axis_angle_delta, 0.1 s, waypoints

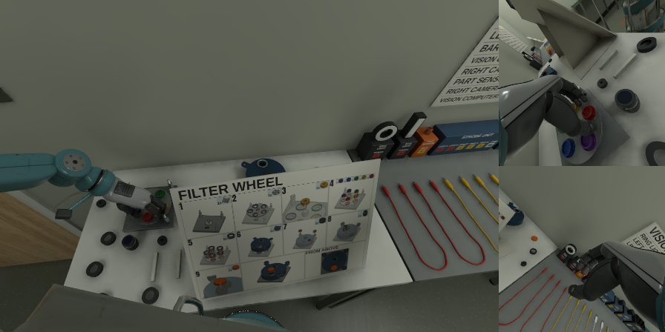R 471 -438 343, 0 0 -100, 92 39 0, 34, tips 15 22 124, 24 71 125, 6 71 125. L 346 345 38, 0 0 -100, -18 98 0, 44, tips 15 -17 124, 24 -76 126, 6 -77 125. Base. Head 10 52. Camera 121 13 620, 60 11 -79, 18 -98 0

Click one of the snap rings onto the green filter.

right position: 0.0 0.0 0.0; gripper: 3.4; thumb: 0.0 0.0 0.0; index: 0.0 0.0 0.0; middle: 0.0 0.1 0.1
left position: -0.3 -0.4 3.2; gripper: 4.5; thumb: 0.0 0.0 0.0; index: 0.0 0.0 0.0; middle: 0.0 0.0 0.0
base: 0.0 0.0 0.0
head: -0.3 0.1
